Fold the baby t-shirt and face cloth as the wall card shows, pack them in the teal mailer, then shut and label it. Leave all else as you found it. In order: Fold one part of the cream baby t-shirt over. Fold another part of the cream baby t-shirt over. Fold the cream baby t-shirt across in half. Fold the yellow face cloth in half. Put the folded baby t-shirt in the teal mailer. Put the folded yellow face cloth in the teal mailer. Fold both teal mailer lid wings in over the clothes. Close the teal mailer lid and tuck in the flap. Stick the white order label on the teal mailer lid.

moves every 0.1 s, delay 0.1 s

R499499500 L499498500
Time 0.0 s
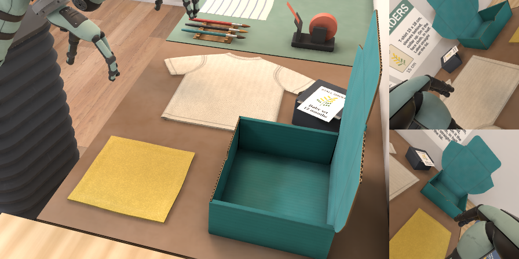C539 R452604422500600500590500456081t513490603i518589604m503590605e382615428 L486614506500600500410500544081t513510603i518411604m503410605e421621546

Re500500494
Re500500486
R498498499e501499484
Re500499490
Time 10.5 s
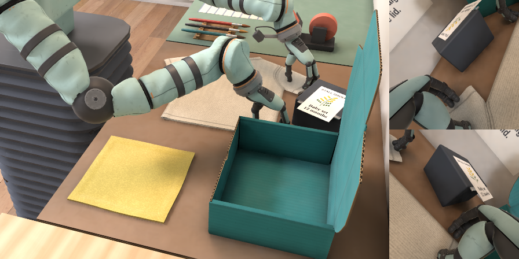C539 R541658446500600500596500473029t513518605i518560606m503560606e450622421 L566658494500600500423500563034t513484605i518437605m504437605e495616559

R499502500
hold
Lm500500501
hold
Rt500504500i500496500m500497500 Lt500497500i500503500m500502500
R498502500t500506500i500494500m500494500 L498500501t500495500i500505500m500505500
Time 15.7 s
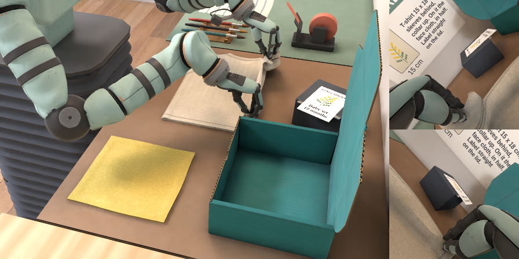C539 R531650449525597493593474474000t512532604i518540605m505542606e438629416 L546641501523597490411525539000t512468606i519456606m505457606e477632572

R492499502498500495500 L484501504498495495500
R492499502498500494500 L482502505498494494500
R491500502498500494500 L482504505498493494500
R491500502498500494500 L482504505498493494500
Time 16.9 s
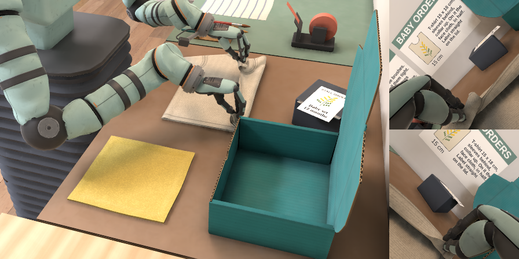C539 R523652451546588488585453476000t511532604i518539605m505542606e426634415 L529648506547588491413548516000t512468606i519456606m505457606e453643576

R496503501499500497500 L492508502499497497500
R496503501500500497500 L493507502499498497500
R496502501500500497500e498499497 L493506502500498497500
R497501501499500498500 L495504502
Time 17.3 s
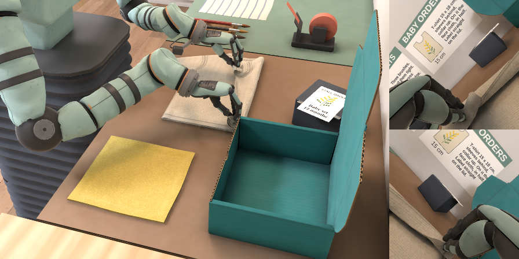C539 R522654451550586487583449477000t511532604i518539605m505542606e423635415 L525652507551586492415551512000t512468606i519456606m505457606e448644577

L497501501
hold
hold
R500498500 L501497500
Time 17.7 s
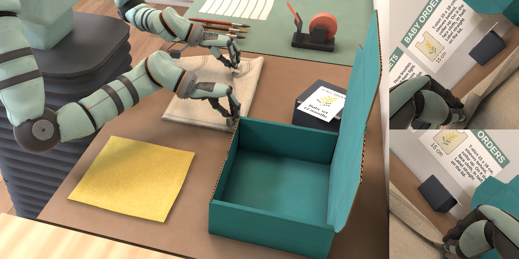C539 R521654451551585486582447477000t511532604i518538604m505543606e423635414 L524653507552585493416553511000t512468606i519456606m505457606e447644577

R501497500 L503495499
R502497500 L504494499
R503496499 L504494499
R503496499 L505495498
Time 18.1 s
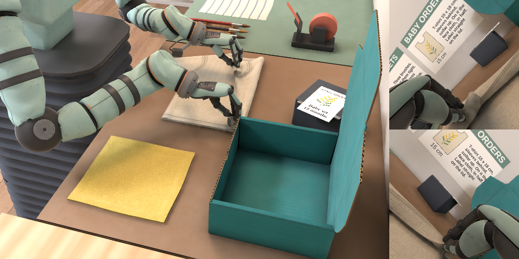C539 R522654451551585486582447477000t511532604i518538604m505543606e423635414 L526652507552585493416553511000t512468606i519456606m505457606e448644577

R502497499 L505496498
R502498500 L504498499
R502500500 L504501499
R501501500 L504503499
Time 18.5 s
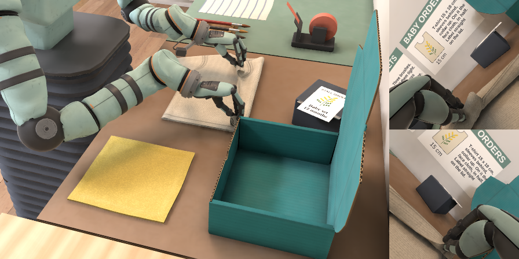C539 R523653451551585486582447477000t511532604i518538604m505543606e425634414 L528651506552585493416552511000t512468606i519456606m505457606e450644575

R501501499 L504504499
R501501499 L503504500
R501501500 L502502500e505498502
L501500499
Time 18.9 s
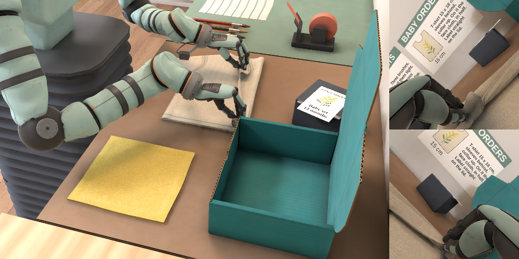C539 R524654450551585486582447477000t511532604i518538604m505543606e425634414 L530654505552585493416553511000t512468606i519456606m505457606e451644575

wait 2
L499499501
L499498501
L502493500500501500500
L506487498500502501500
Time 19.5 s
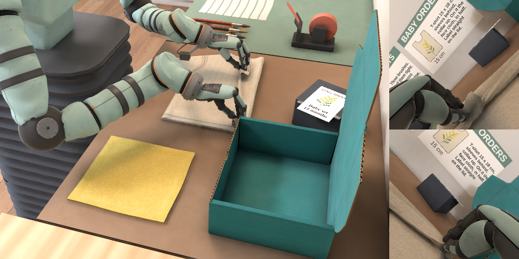C539 R524655450551585486582447477000t511532604i518538604m505543606e425634414 L530653505552585493416552512000t512468606i519456606m505457606e452643575

L509483497500503503500
L511481497500503503500
L511482497501503503500
L511485497501503503500
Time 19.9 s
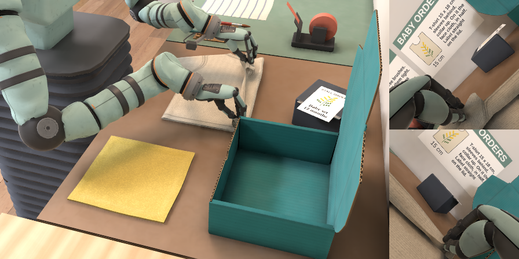C539 R524655450551585486582447477000t511532604i518538604m505543606e425634414 L535647504548587491414549515000t512468606i519456606m505457606e457642574

L511489497500503503500
L511492498500502503500e516493498
L511493497501502502500
L511494497501502502500
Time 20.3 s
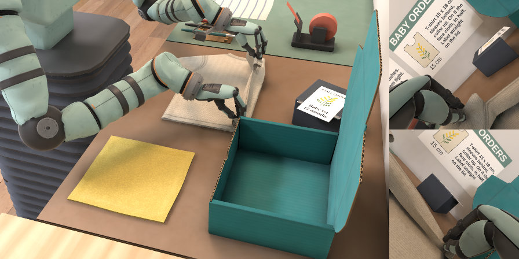C539 R524655450551585486582447477000t511532604i518538604m505543606e425634414 L539643503544589490413545519000t512468606i519456606m505457606e464640572

L509496498500501502500
L505497499500501501500
L499499501500500500500
L493500502499499498500
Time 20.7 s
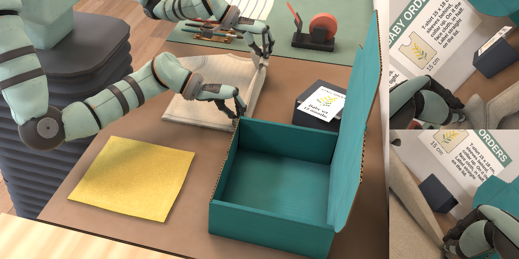C539 R524655450551585486582447477000t511532604i518538604m505543606e425634414 L544642502541591490412542521000t512468606i519456606m505457606e468638571

L488503503499498496500
L485505505499497495500
L484506505499497496500
L485507504499498496500
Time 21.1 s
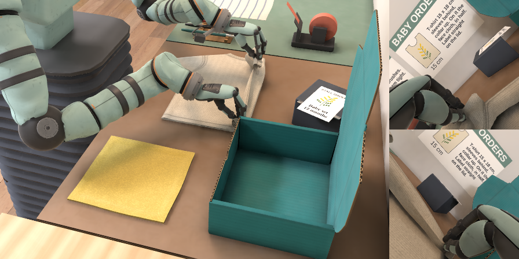C539 R524655450551585486582447477000t511532604i518538604m505543606e425634414 L539644503547588490414548517000t512468606i519456606m505457606e463640572

L488507503499498497500
L491508503500498498500
L492509502500498498500
L493509502500498498500e494502502
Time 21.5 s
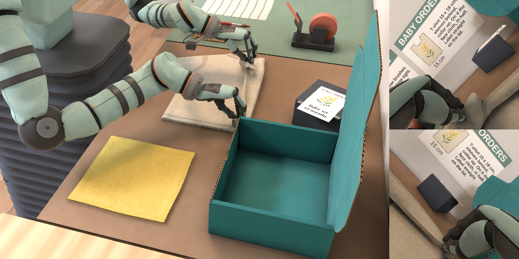C539 R524655450551585486582447477000t511532604i518538604m505543606e425634414 L534648504550586491415551515000t512468606i519456606m505457606e456642574

L493509502500498499500e495502502
L494509501500498499500e495502501
L495507501
R499498500 L496505501500499500500
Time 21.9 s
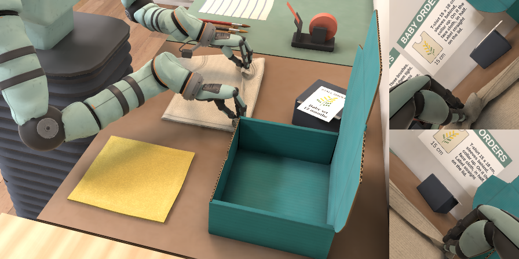C539 R524655450551585486582447477000t511532604i518538604m505543606e425634414 L531652505552585492416553512000t512468606i519456606m505457606e453643575

L497502501500499500500
hold
hold
hold
R499498501501500502500t505528485i497483490m499490493 L499498501500500502500t505467483i497522489m499510494
